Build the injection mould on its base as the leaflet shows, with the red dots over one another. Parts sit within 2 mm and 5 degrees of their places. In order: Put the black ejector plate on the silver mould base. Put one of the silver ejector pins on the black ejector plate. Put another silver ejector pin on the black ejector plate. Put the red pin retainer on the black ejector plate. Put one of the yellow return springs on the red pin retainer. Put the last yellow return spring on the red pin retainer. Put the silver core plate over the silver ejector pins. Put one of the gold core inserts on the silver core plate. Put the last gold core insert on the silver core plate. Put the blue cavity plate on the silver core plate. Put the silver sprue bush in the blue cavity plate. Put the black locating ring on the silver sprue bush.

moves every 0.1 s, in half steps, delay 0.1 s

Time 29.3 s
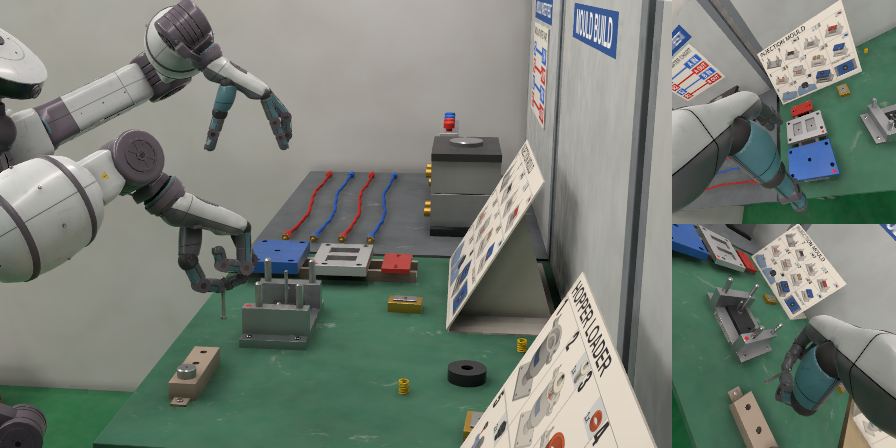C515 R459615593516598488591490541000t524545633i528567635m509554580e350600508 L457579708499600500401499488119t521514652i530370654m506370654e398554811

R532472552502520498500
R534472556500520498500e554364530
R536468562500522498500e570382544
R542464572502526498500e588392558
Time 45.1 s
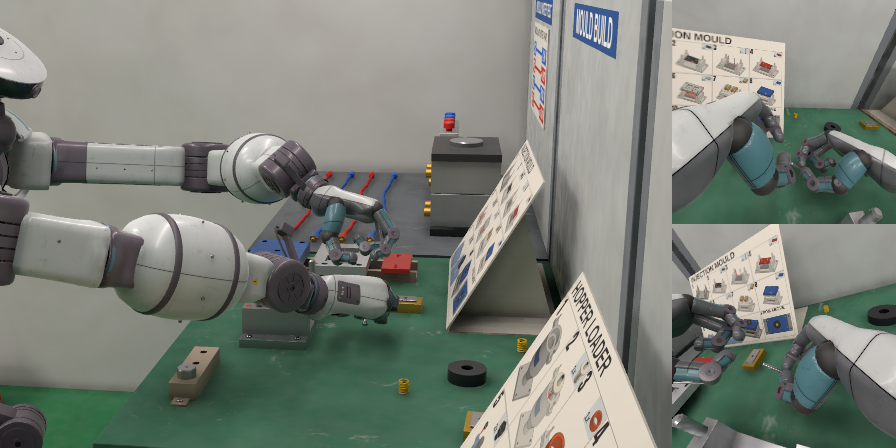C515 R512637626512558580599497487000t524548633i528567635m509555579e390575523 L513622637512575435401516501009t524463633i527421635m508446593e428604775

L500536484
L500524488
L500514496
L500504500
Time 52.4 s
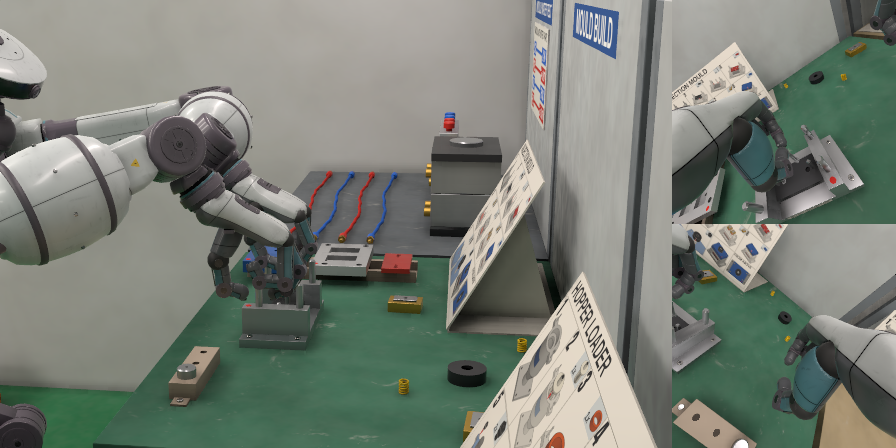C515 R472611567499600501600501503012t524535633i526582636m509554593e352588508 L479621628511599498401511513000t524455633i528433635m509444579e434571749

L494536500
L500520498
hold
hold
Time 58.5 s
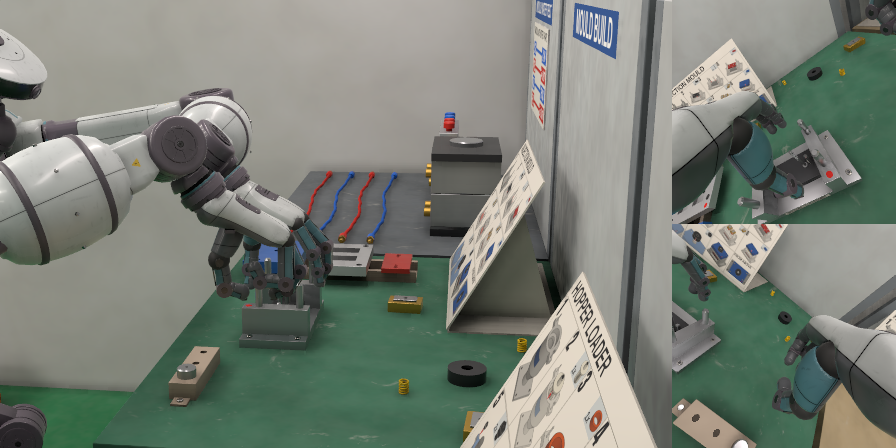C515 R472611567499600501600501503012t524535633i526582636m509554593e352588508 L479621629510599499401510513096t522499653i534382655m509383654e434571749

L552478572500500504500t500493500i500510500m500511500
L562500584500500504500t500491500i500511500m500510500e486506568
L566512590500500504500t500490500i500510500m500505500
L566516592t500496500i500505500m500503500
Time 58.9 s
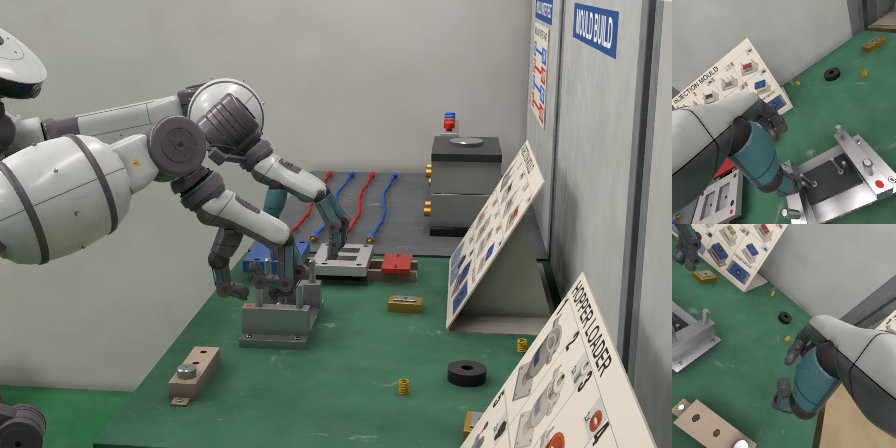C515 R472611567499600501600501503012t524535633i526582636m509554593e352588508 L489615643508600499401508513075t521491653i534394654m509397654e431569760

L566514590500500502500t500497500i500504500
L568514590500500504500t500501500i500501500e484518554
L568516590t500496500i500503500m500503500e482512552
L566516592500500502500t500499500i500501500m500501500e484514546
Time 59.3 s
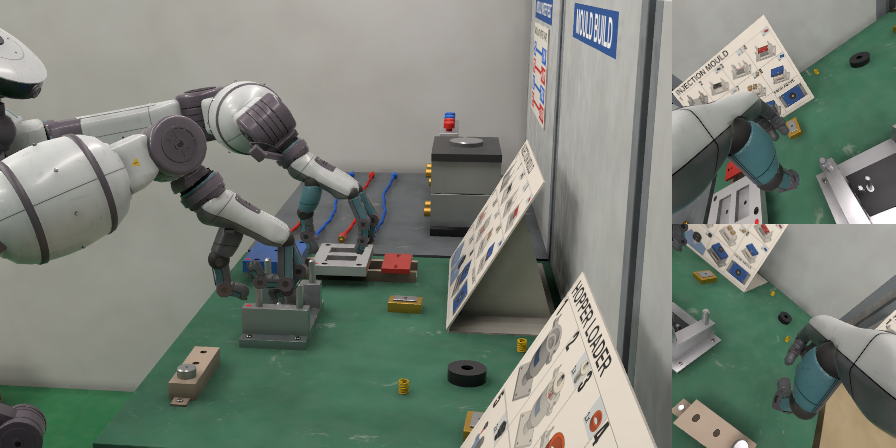C515 R472611567499600501600501503012t524535633i526582636m509554593e352588508 L503618662505600499401505514065t522486653i534400654m509400654e428574773

L566514592500500502500t500498500i500501500e486516540
L566514590500500504500i500499500e486516536
L566516590e488516530
L566516590502500502500e488518528
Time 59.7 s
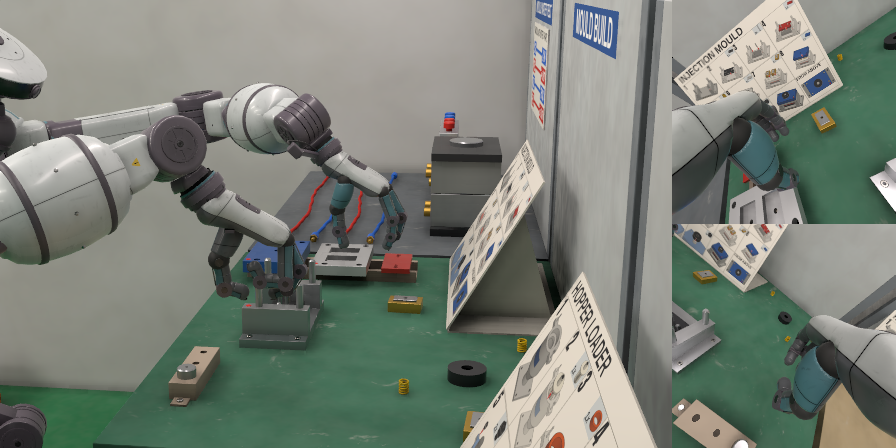C515 R472611567499600501600501503012t524535633i526582636m509554593e352588508 L517621682502600499401502514062t522484653i534401655m509401654e425577782

L562516586502500502500e492514520
L552520572500500502500e494516516
L540524552e496514510
L522532530
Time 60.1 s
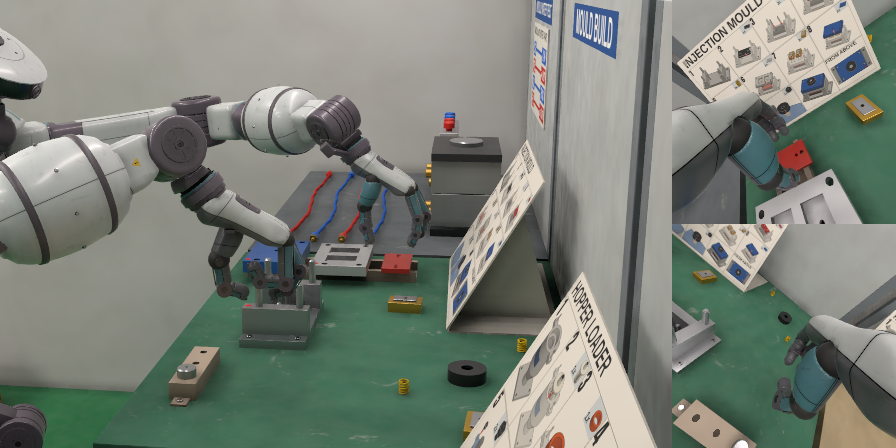C515 R472611567499600501600501503012t524535633i526582636m509554593e352588508 L529625699500600500401500514062t522484653i534401654m509401654e423580786

L508530512
L502520502
hold
hold
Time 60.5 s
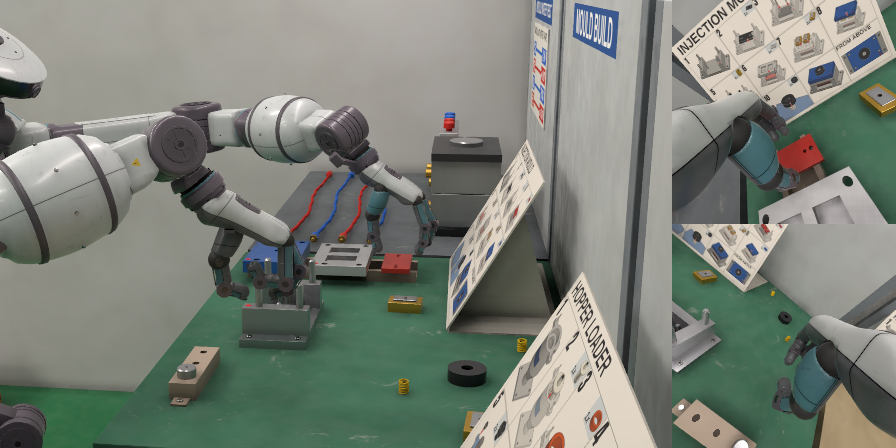C515 R472611567499600501600501503012t524535633i526582636m509554593e352588508 L532631704500600500401500514062t522484653i534401654m509401654e423583787

hold
L500508500
L502516500
L502522500
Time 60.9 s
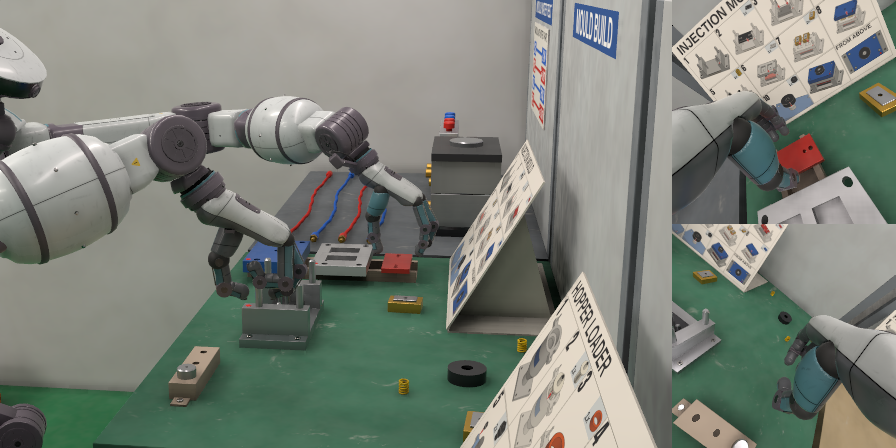C515 R472611567499600501600501503012t524535633i526582636m509554593e352588508 L532632704500600500401500514062t522484653i534401654m509401654e423584787

L500520500500498500500
L498518500
L500516500
L500516500
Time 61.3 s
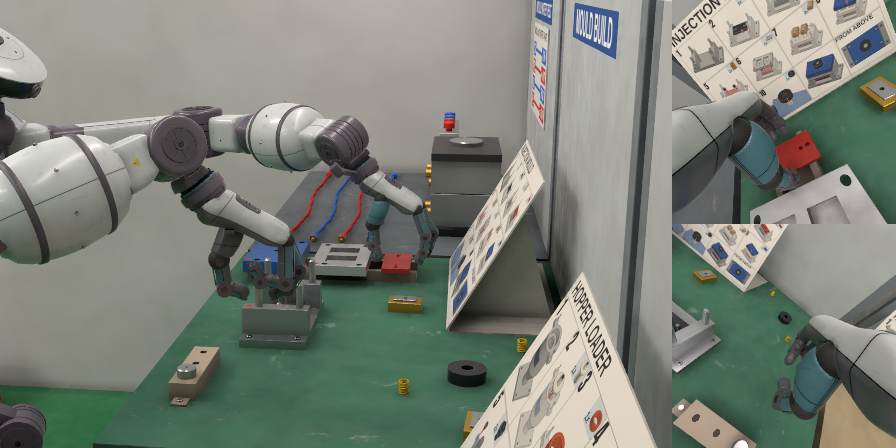C515 R472611567499600501600501503012t524535633i526582636m509554593e352588508 L532636704500600500401500513062t522484653i534401654m509401654e423586787

L500514500
L498510500
hold
hold
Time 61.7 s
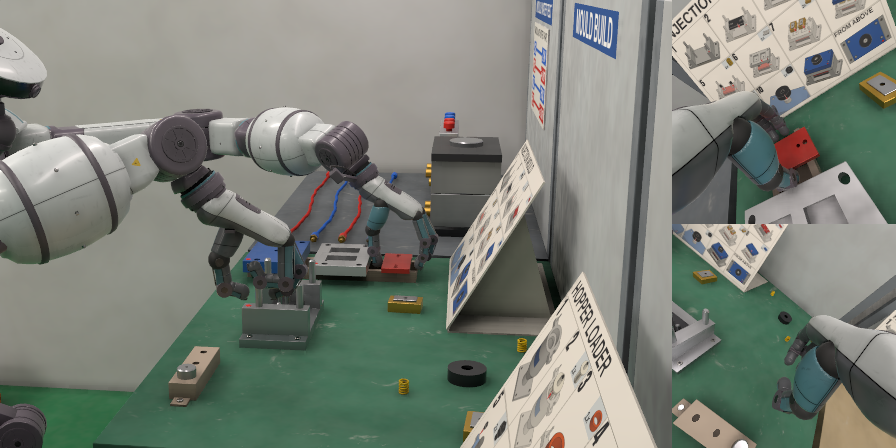C515 R472611567499600501600501503012t524535633i526582636m509554593e352588508 L532638704500600500401500513062t522484653i534401654m509401654e423588787

hold
Lt500496500i500503500m500503500
Lt500495500i500505500m500505500
Lt500495500i500505500
Lt500501500i500505500m500504500
Li500505500m500504500
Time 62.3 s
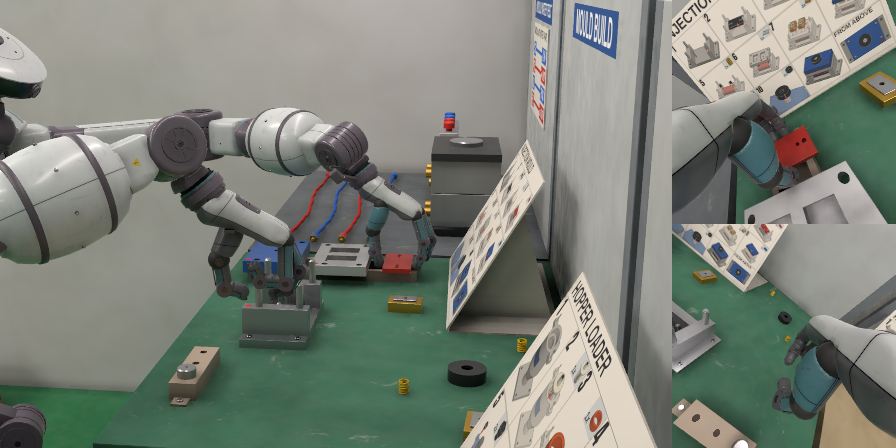C515 R472611567499600501600501503012t524535633i526582636m509554593e352588508 L532638704500600500401500513054t522480653i534405655m509405654e423588787

Lt500500499i500500501m501500500
Lt501488498i500503499m500503499
Lt502477496i499507498m500507498
Lt502472495i499513497m499512497
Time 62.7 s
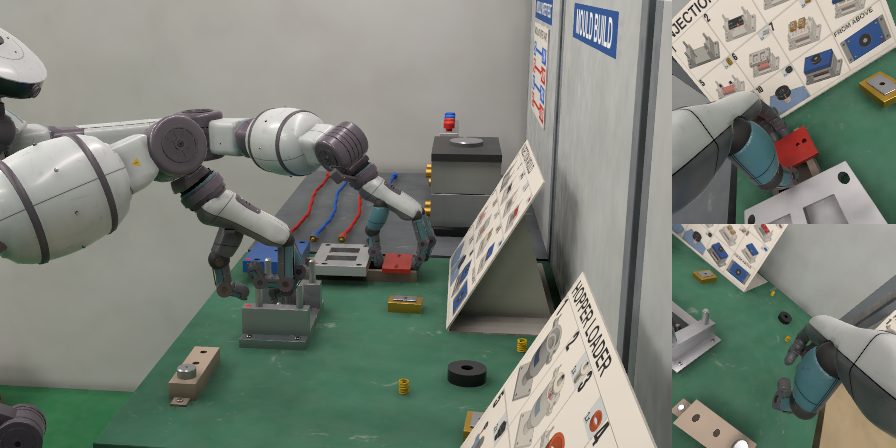C515 R472611567499600501600501503012t524535633i526582636m509554593e352588508 L532639704500600500401500513052t522479653i534407655m509407654e423588787

hold
L500490500t501474495i499515497m499514496
L500474500e500480500
L494452494
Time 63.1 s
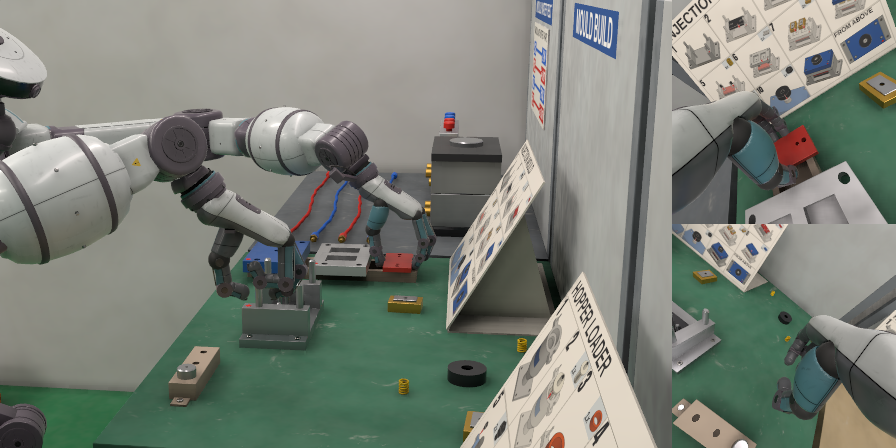C515 R472611567499600501600501503012t524535633i526582636m509554593e352588508 L532638704500600500401500513050t522478653i534407654m509407654e423587787

L486430482
L472424464
L456436444e504460484
L444456426e506466480
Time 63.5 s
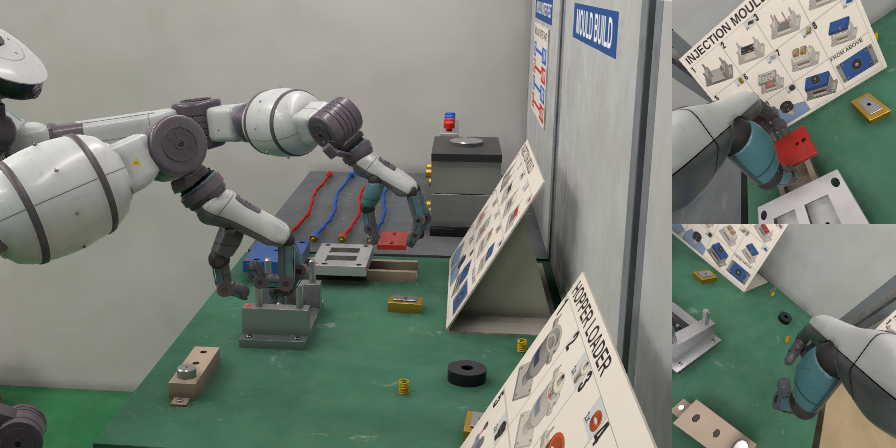C515 R472611567499600501600501503012t524535633i526582636m509554593e352588508 L528624698501600500401501513050t522478653i534407654m509407654e423581787

L438472418e510474474
L434484414e512480470
L432484412
L432484412
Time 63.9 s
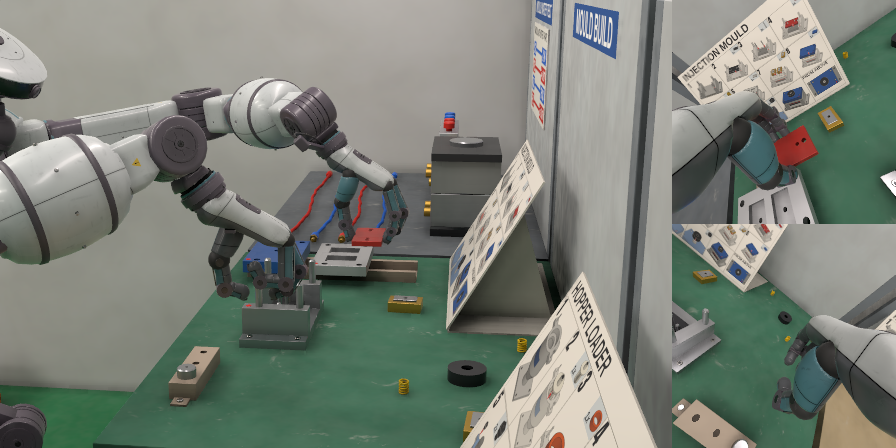C515 R472611567499600501600501503012t524535633i526582636m509554593e352588508 L515619681501600500401501513050t522478653i534408654m509407654e424575782

L432484412
L434486414e516480452
L434486412502502502500e514474450
L432484412e514476446
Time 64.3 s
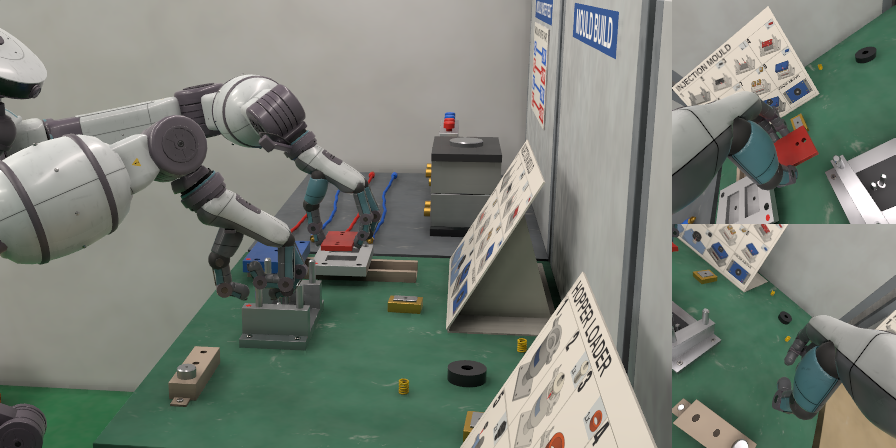C515 R472611567499600500600501503012t524535633i526582636m509554593e352588508 L501615662501600500401501513050t522478653i534408654m509407654e428572773

L432482412e514478442
L434484414e514482438
L436486416e512482438
L444494426e510486442
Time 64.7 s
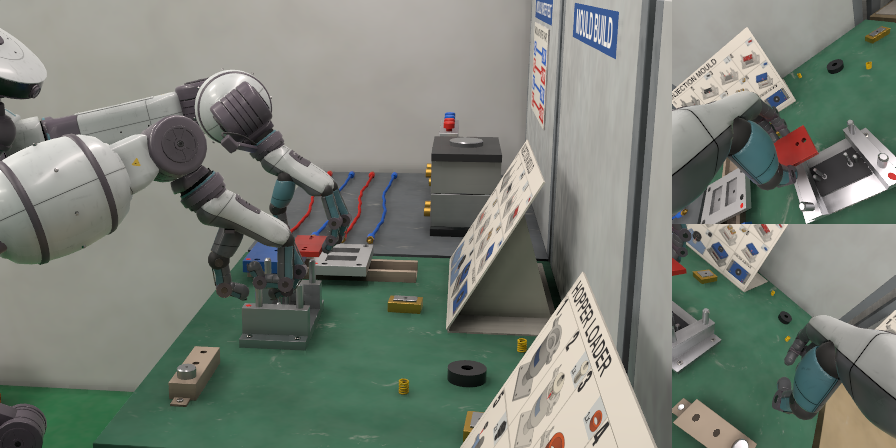C515 R472611567499600500600501503012t524535633i526582636m509554593e352588508 L487612644500600501401500513050t522478653i534408654m509407654e431567761

L456514444e508496456
L474530466
L488538484
L496530494
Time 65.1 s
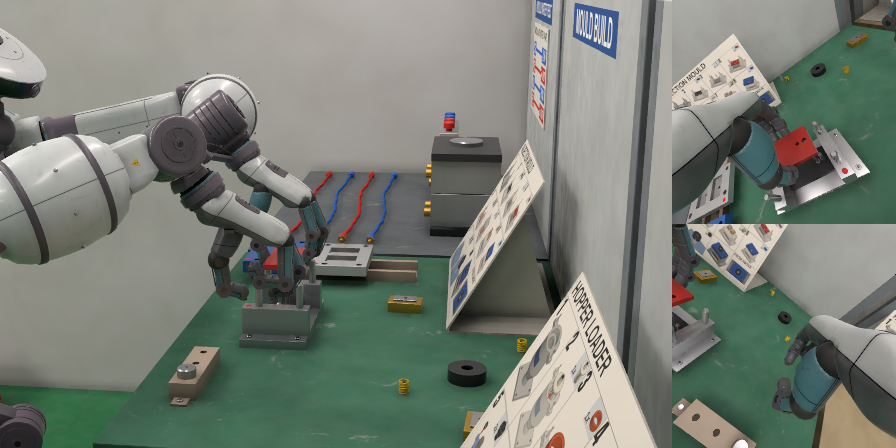C515 R472611567499600501600501503012t524535633i526582636m509554593e352588508 L479616633500600501401500513050t522478653i534408654m509407654e433566751

L498514498
hold
hold
hold
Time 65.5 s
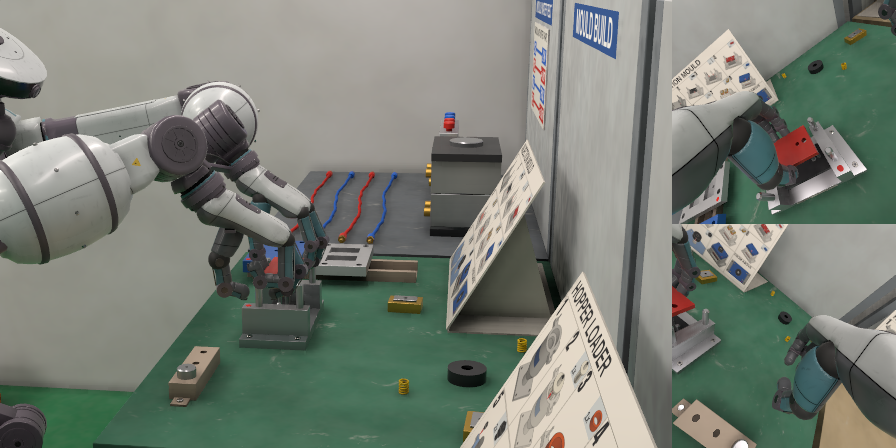C515 R472611567499600501600501503012t524535633i526582636m509554593e352588508 L478619633500600501401500514050t522478653i534408654m509407654e433569750

L498504500500500502500
L496510500
L496510500
L498508500502500500500
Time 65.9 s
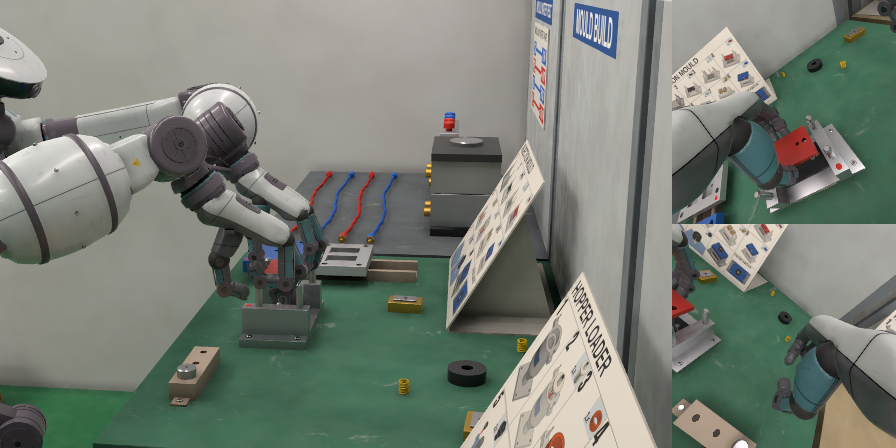C515 R472611567499600501600501503012t524535633i526582636m509554593e352588508 L478620633499600501401499514050t522478653i534408654m509407654e433569751

L500508500
L500508500
hold
hold
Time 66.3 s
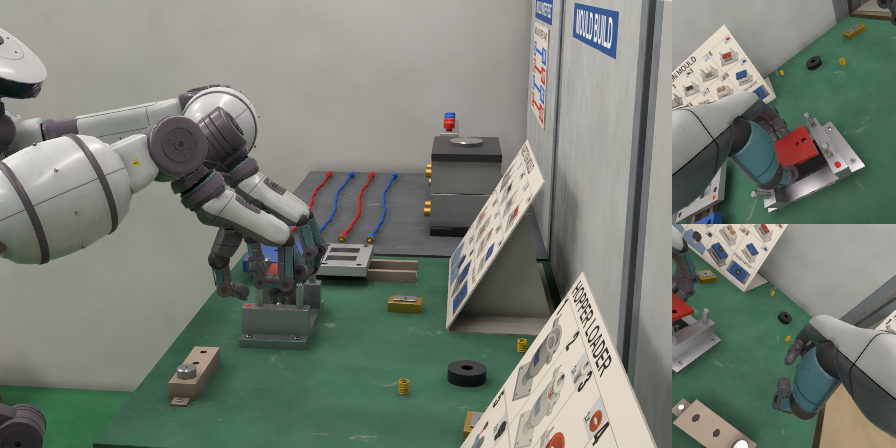C515 R472611567499600501600501503012t524535633i526582636m509554593e352588508 L478622633499600502401499514050t522478653i534408654m509407654e434570750

hold
L500512500
L500524500
L500532500e502512500
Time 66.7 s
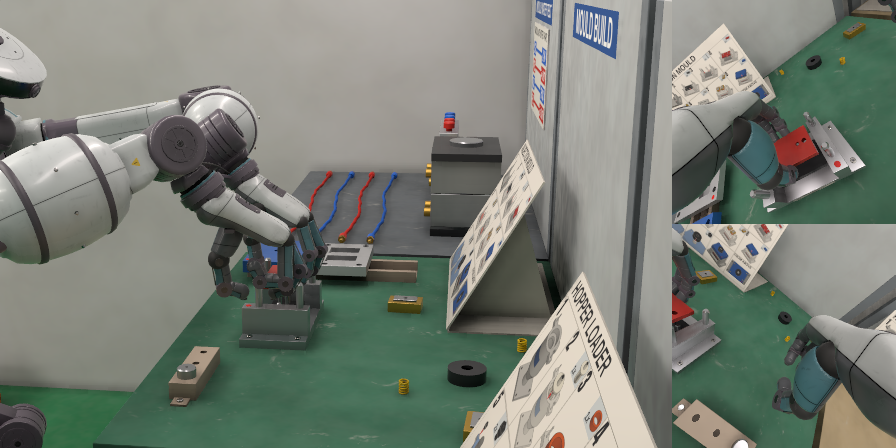C515 R472611567499600501600501503012t524535633i526582636m509554593e352588508 L478624633499600502401499514050t522478653i534408654m509407654e434571750

L502530500e502512500
L500530502e502514500
L500530502e502516500
L500530500e502514498
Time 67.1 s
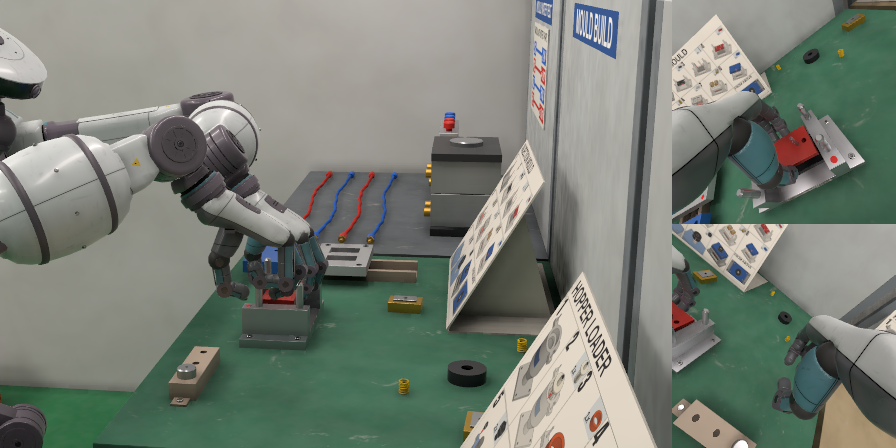C515 R472611567499600501600501503012t524535633i526582636m509554593e352588508 L478630633499600502401499514050t522478653i534408654m509407654e434574750

L500532500e502516500
L500524500e502514498
L500514500e500506502
L500506500
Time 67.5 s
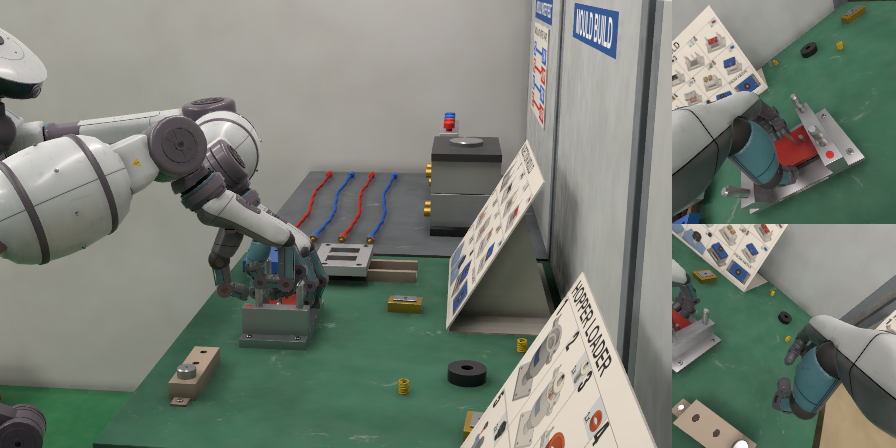C515 R472611567499600501600501503012t524535633i526582636m509554593e352588508 L478636633499600502401499513050t522478653i534408654m509407654e435577750

hold
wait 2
Rt500499501i499501502
Rt501492509i498511512 Lt500473494i498513498m500513496
Rt500476519i496529519
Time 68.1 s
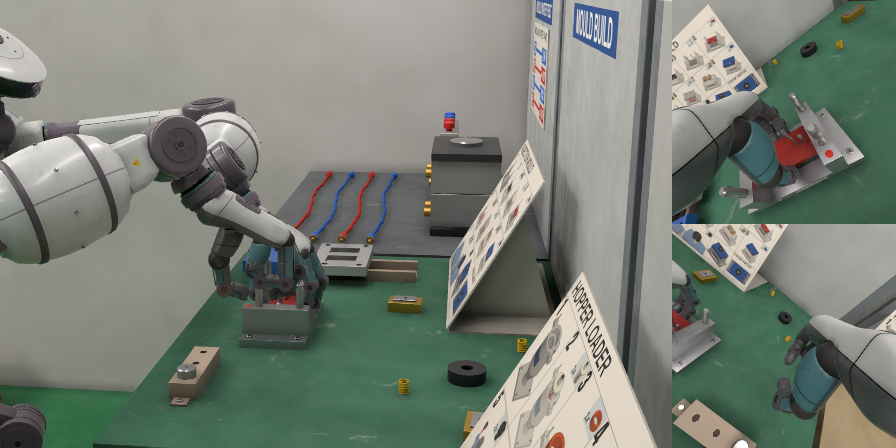C515 R472611567499600501600501503013t524535634i526582636m509554593e352588508 L478637633499600502401499514050t522478653i534408654m509407654e435577750

Rt500464518i497540514
Rt498464510i498533505
Rt498475501i500515499
Rt498488498i501506498
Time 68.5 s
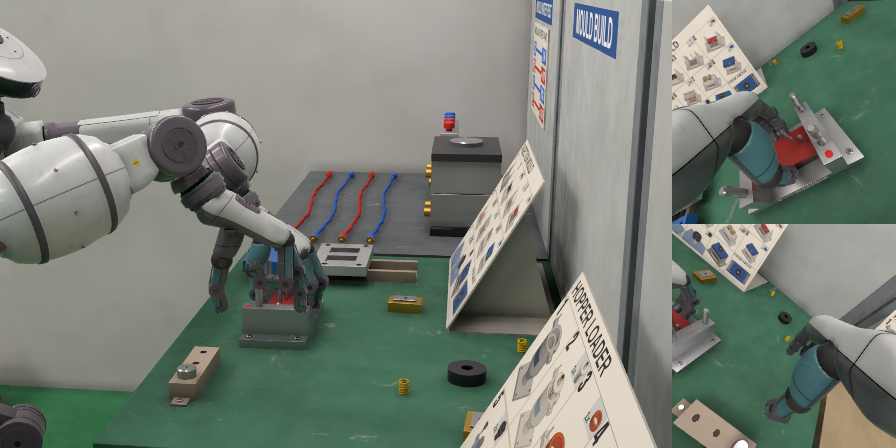C515 R472611567499600501600501503068t524500654i521623654m509554593e352588508 L478637633499600502401499514050t521478653i533408654m509407654e435577750

Rt498494498i500502499
Rt499497499i500506498
R502498500t499505501i499499500 L500502502t500480497i499510499m500510498
R508492500498498500500t500510501i500495500 Lt500493499i500503499m500504499
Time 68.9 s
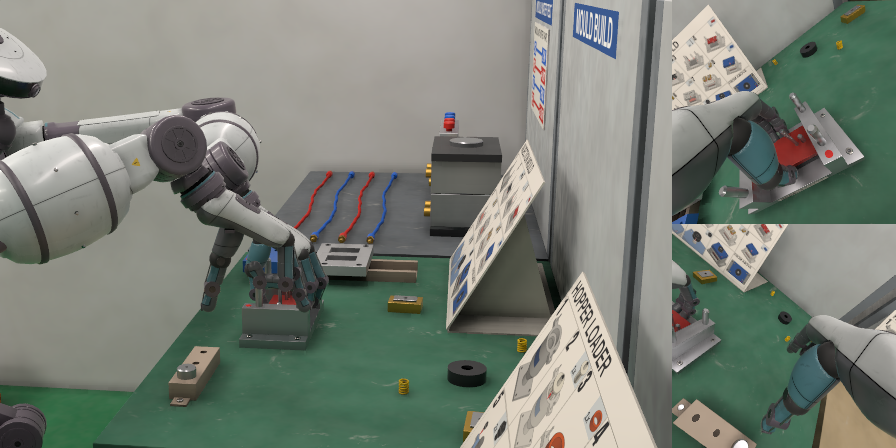C515 R472611567499600501600501503082t522487652i522624654m509554593e352588508 L478637633499600502401499513050t521478653i533408654m509407654e435577750

R520490500496498500500t500513501i500491500 Lt500501500i500499500m500499500
R542504500492498498500t500511500i500493499
R562522498490498498500t500511500i500495498 Lt500501500i500499500m500499500
R582538496486496498500t500511500i500495499e558462516
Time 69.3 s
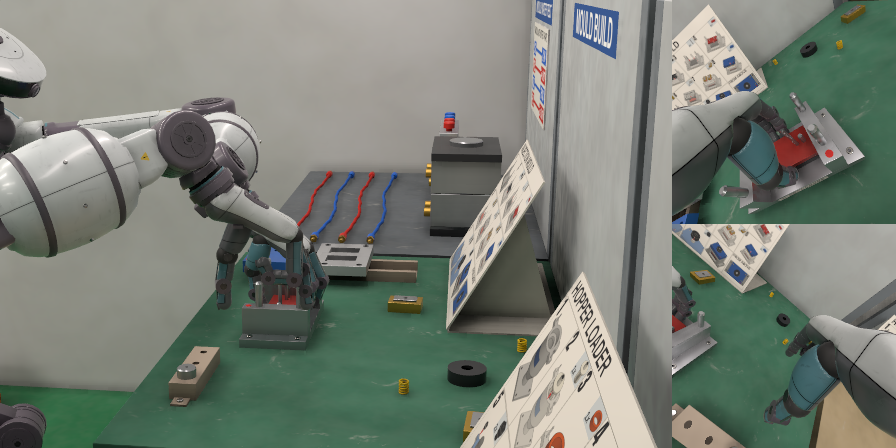C515 R476610567500600498600500505064t522500653i522614656m509554593e355584509 L478637633500600502401499514054t521480653i533406654m509406654e435577751

R596546496482494498500t500511500i500493500 L500498500t500503500i500497500m500497500
R602550498482494496500t500511500i500491500 L500482500t500507500i500493500m500493500
R604546498482496494500t500511500i500489500 L500460500i500493500m500492500
R602548496482496496500t500510500i500489500 L500436500t500504500m500496500
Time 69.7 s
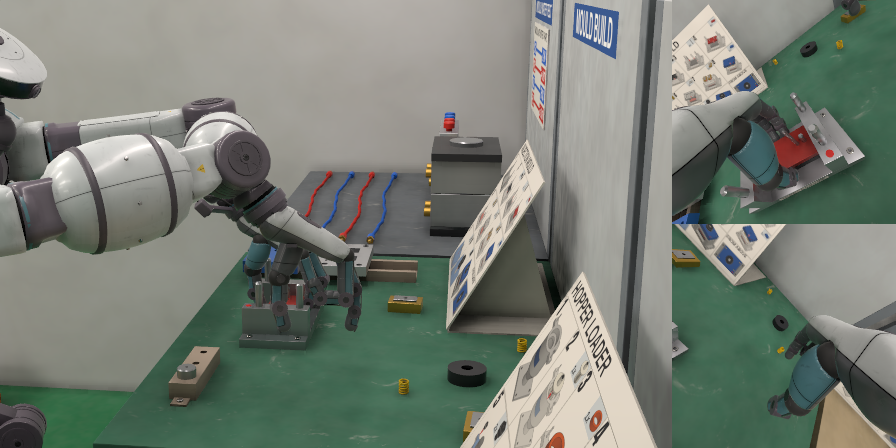C515 R496619566500599487600501508047t522513653i522606655m509554593e370574514 L478636633499600502401499514060t521483653i533403654m509402654e435577751

R600548498482494496500t500509500i500489500e584470544 L502422504t500501500i500499500e494458500
R592544498482494496500t500509500i501489500e576482542 L506420518t500499500e490452514
R580542496484496496500t500509500i501489500 L512426534e488462528
R554534498490496496500t500509500i501489500 L520444558e486478548
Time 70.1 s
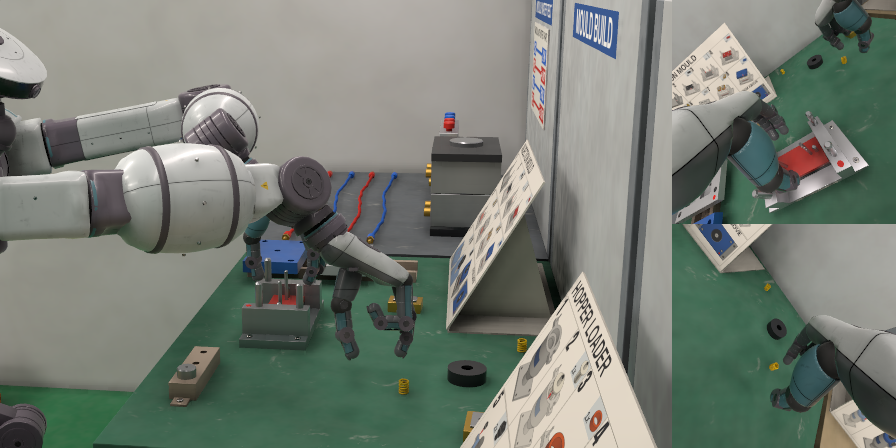C515 R516628565502597474599501511028t522525653i522592655m509554593e387567523 L478621634499600502401499514068t521486653i533398654m509398654e433569752

R528530500494498496500t500507500i500495500 L528464578e482490570
R510518500t500503500i500496500 L532484592e480502578
R504506500t500499500i500499500 L534494596e476506584
Rt500502499i501495499m500500499 L536500600e474514584
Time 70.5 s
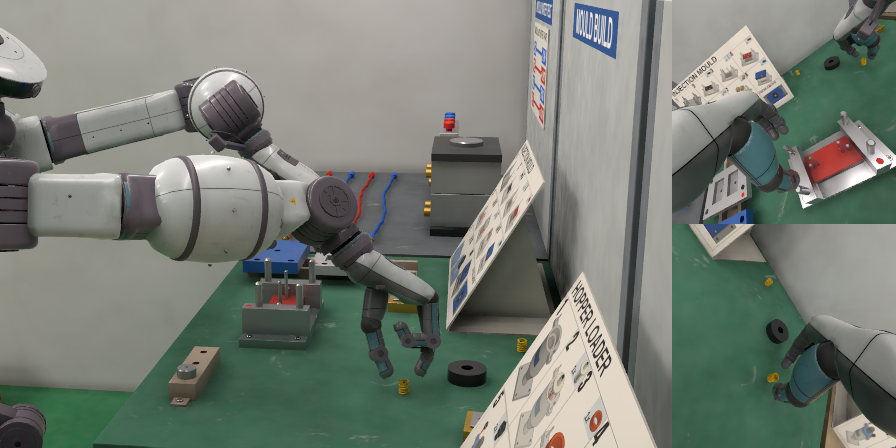C515 R524634564504595469599500512015t522533653i523583655m509554593e394567527 L484612650500600501401499514067t521486653i533398654m509398654e429566765

Rt500501500i500499500m499500500 L536500600498500500500e472516580
Ri500499500 L536500598e470510574
Rt500504499i500497499m500500498 L536502600
Rt500501500i500501500m500500501 L536502600
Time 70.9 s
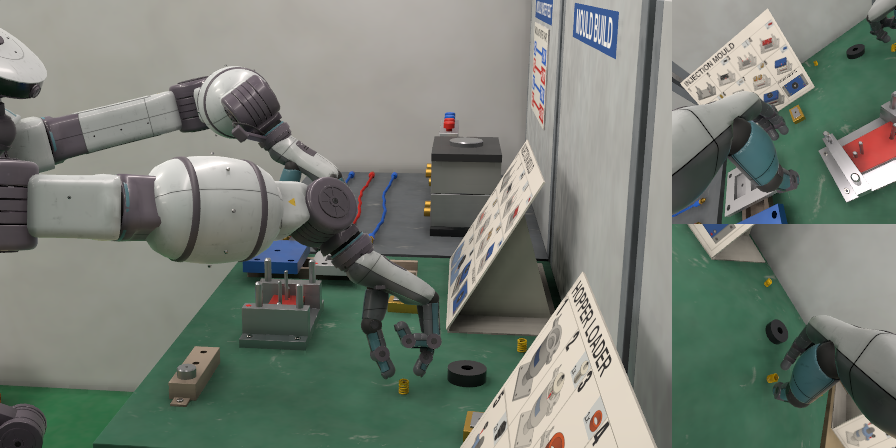C515 R524634564504595469599500512013t522534653i523581655m508554593e394567527 L491612671500600500401499514067t521486653i533398654m509398654e423569782

Rm500500501 L536502600e466512564
L536500598e464510562
L536498596e464510558
L530502584e472512544
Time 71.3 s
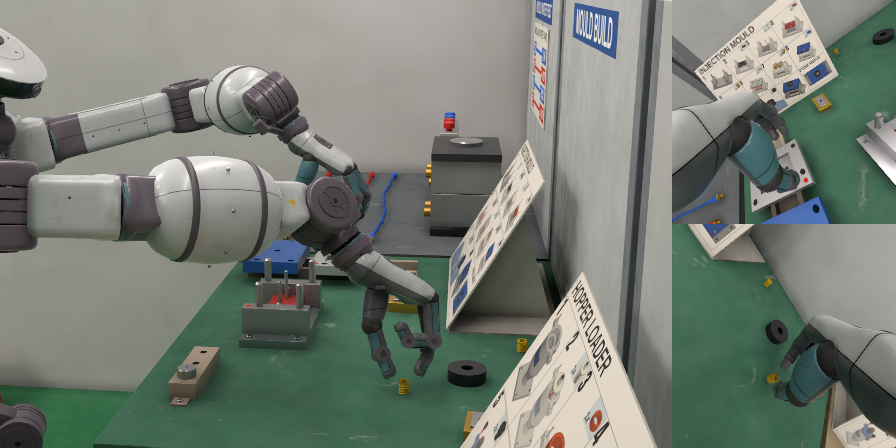C515 R524634564504595469599500512012t522535653i523581655m508554593e394567527 L499612692500600500401500514067t521486653i533398654m509398654e416572796

L526502568e476510536
L516510542500500498500e484510524
L508516522
L502514508
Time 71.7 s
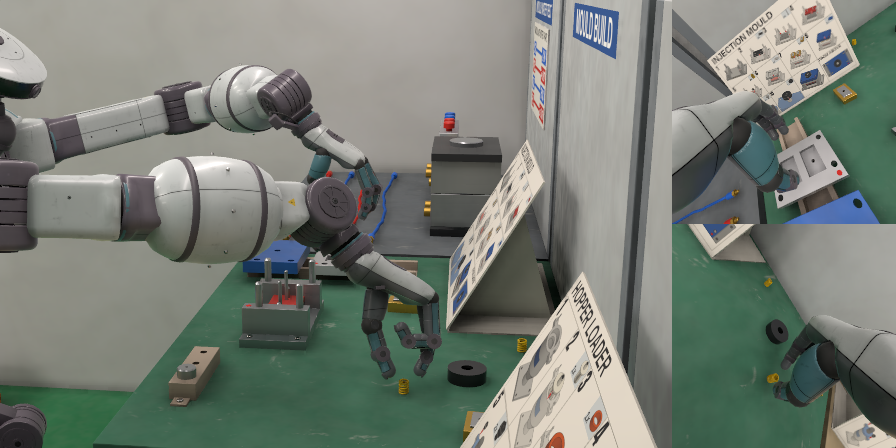C515 R524634564504595469599500512012t522535653i523581655m508554593e394567527 L504613707500600500401500514067t521486653i533398654m509398654e411574804

hold
hold
hold
R500512500
R500522500
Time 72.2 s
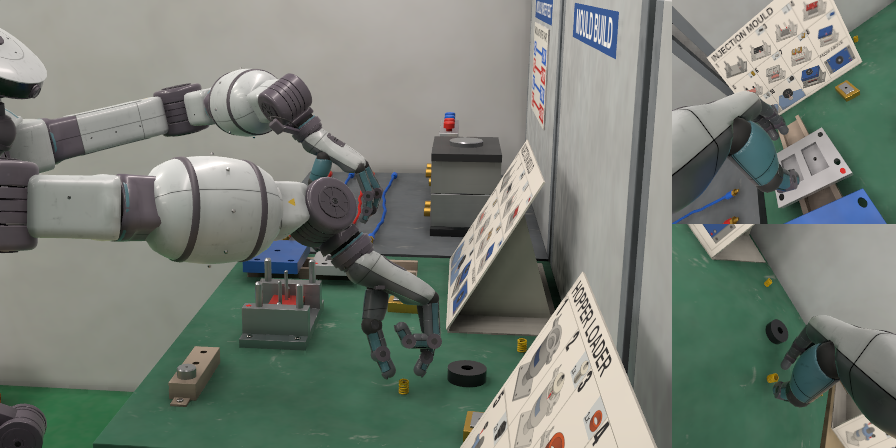C515 R524634564504595469599500512012t522535653i523581655m508554593e394567527 L504615708500600500401500514067t521486653i533398654m509398654e411575804

R500526500
R500522500
R500514500
L500500500
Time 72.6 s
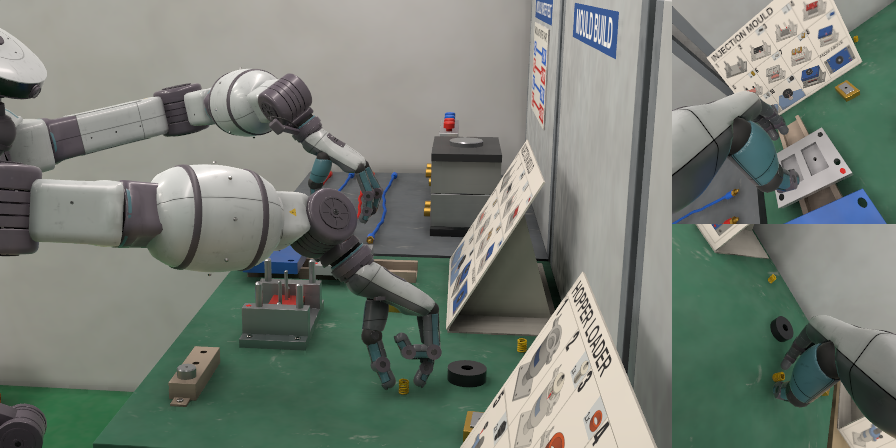C515 R524639564504595469599500512012t522535653i523581655m508554593e395568527 L504615707500600500401500514067t521486653i533398654m509398654e411575804

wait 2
Rt500503500i500498500
Rt500504500i500496500
Rt500504500
Rt499504500i500496500
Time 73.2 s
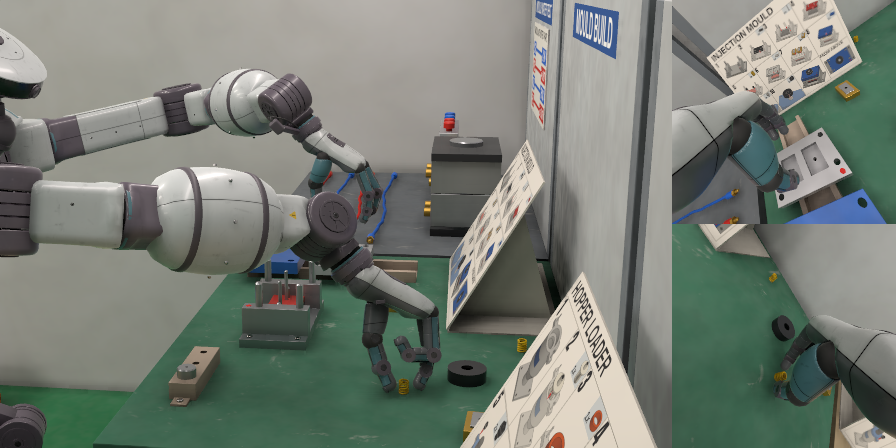C515 R524640564504595469599500512010t522537653i523580655m508554593e395569527 L504615707500600500401500514067t521486653i533398654m509398654e411575804

Rt500504500i501496500
Rt500504500i501496500
Rt500504500i500496500
Rt500501500i500499500
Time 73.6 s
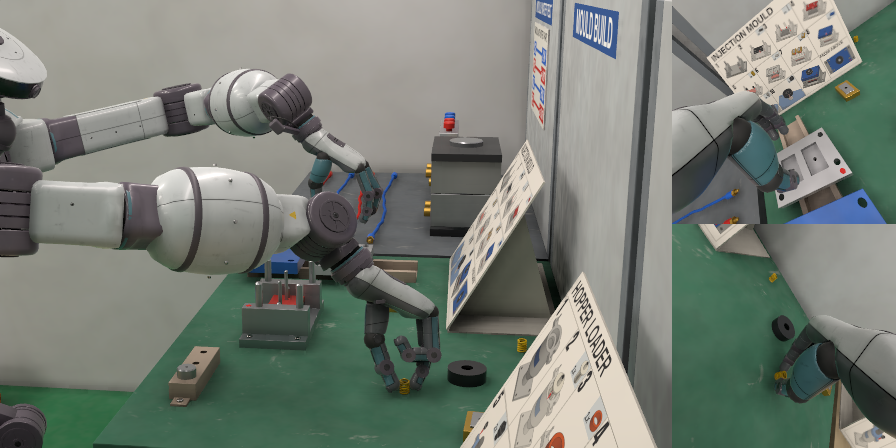C515 R524639564504595469599500512003t521541653i524575655m508554593e395569527 L504615707500600500401500514067t521486653i533398654m509398654e411575804

Rt500503499i500496499m500500498
Rt501506498i501494498m500499496
R500492502
R500478502t500507498i501493498m500500496
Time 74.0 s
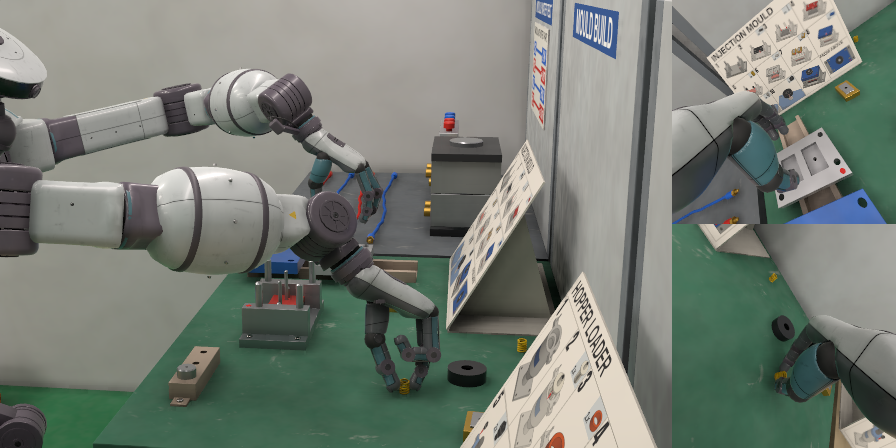C515 R524639564504595469599500512001t521542653i524574655m508554591e395569527 L504615707500600500401500514067t521486653i533398654m509398654e411575804

R494458510m500500496
R482444522500502500500m500500496
R466442542500506500500t501507498m500500496
R450452562500510502500
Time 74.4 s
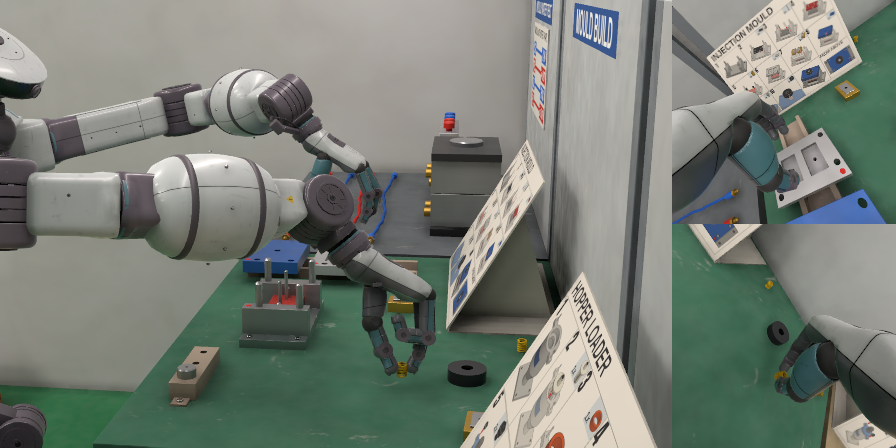C515 R523632566504595469599499512001t521543653i524574655m508554586e393566527 L504615707500600500401500514067t521486653i533398654m509398654e411575804

R440462574500512502500m500500496
R436468580500512502500e496484502
R434470582500512502500m500500496e502484506
R434470582500514502500e508476512
